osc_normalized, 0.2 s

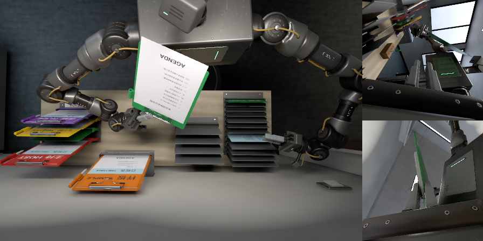R 325 -182 1191, -9 77 63, -72 38 -58, 12. L 447 284 1142, -28 -96 -2, -35 8 93, 14. Base. Camera 391 -56 2106, -4 -1 -100, 6 100 -1

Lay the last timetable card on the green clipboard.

[0.000, 0.000, 0.000, 0.000, 0.000, 0.000, 1.00, 0.067, 0.218, -0.234, -0.063, -0.286, 0.090, 0.75, 0.000, 0.000, 0.000]
